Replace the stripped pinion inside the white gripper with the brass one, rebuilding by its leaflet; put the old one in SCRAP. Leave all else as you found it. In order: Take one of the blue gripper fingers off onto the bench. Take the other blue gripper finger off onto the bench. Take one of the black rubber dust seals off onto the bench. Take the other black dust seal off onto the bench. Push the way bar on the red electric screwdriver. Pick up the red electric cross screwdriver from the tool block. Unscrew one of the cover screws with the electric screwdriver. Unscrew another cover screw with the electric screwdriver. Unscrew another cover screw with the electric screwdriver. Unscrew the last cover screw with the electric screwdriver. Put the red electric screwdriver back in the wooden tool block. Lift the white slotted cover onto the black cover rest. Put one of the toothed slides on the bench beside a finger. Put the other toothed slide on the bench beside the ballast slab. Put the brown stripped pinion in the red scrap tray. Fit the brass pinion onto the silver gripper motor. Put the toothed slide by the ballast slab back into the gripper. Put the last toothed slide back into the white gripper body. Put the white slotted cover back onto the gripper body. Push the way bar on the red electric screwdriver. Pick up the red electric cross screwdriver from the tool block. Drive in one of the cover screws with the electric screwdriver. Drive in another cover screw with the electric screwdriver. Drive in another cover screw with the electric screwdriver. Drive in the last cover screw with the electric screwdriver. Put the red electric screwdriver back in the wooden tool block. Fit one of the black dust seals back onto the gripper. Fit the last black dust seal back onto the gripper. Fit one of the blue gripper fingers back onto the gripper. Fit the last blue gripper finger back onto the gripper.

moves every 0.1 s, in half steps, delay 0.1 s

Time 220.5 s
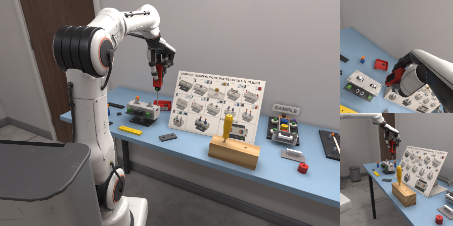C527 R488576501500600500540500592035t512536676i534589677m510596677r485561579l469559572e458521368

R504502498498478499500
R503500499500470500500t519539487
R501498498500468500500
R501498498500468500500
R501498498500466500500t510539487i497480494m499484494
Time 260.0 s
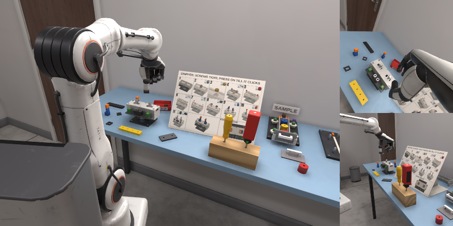C527 R475593493499600503499497600022t523537655i524597656m509562606r486557594l470555585e456521358

R414532557503486502500
R417536556503486502500
R419540553504488505500
R423546550504488505500
R425554550505486503500
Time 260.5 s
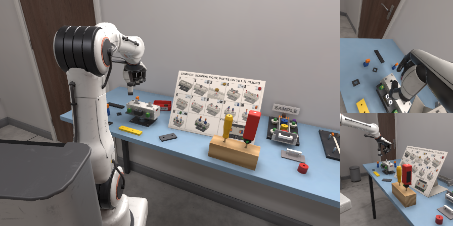C527 R449603509497600504486496599022t523537655i524597656m509562606r486557594l470555585e456522375

R430564546503486502500
R442572539503488502500
R455584530505488503500
R469592523505488503500
R484580514505490503500
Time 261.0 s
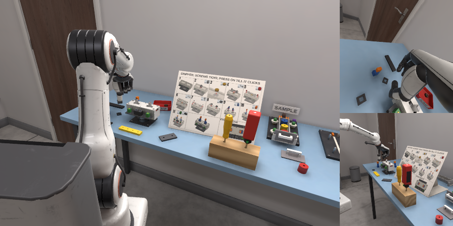C527 R433621520496600505474495596022t523537655i524597656m509562606r486557594l470555585e454526388

R495560504503494502500
R503530499
hold
R503498499502500501500
hold
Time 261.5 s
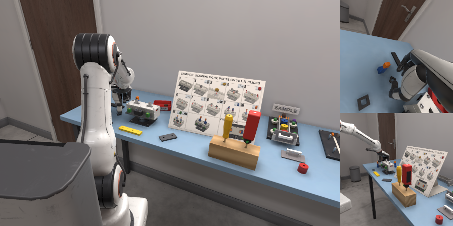C527 R431634522495600506469493595022t523537655i524597656m509562606r486557594l470555585e454528395

hold
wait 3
R504498498
hold
hold
hold
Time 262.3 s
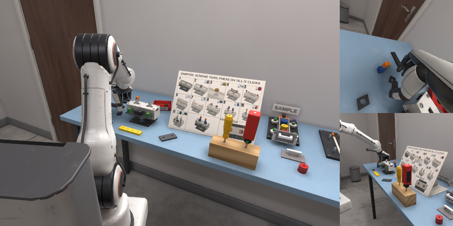C527 R431634522495600506469493595022t523537655i524597656m509562606r486557594l470555585e454528395

R499512497
R499526497
R499532497499502502500
R501528498
R501520498
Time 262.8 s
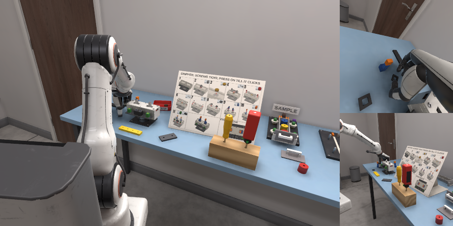C527 R431640521494600506470493595022t523537655i524597656m509562606r486557594l470555585e454529397

R501512498
R501506498
hold
hold
R501502498502496501500
R500500500502494501500t500499502
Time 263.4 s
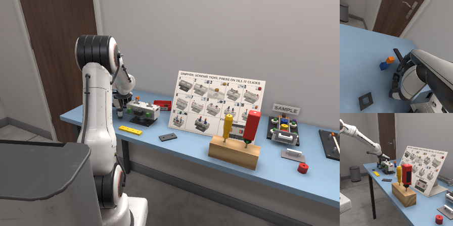C527 R431642521494600505469493595021t524537654i524597656m509562606r486557594l470555585e454530398

hold
R503500499
hold
hold
Rt499502500i500497500
Rt500505500i501495500
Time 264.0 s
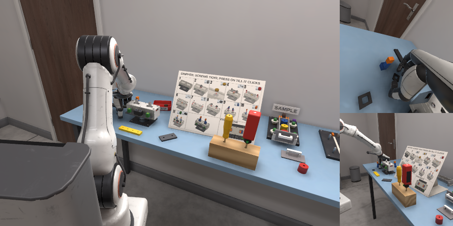C527 R431642522494600506467493594021t524537655i524597656m509562606r486557594l470555585e454530398

hold
Ri501495500
Ri500495500
Rt500501500i500495500
Rt500502500i500495500
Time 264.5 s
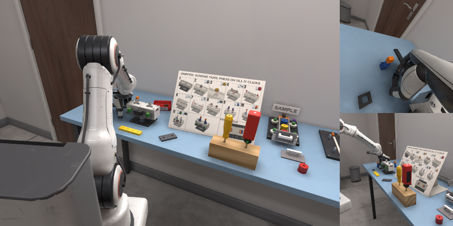C527 R431642522494600506467493594013t525542654i525589657m509562605r486557594l470555585e454530398

Rt500503500i501495500
Rt500504501i501495500
Rt500500501i500499500
Rt500501499i500498498m500500499r500500499
Rt500503498i500496497m500500496r500501496l501501497
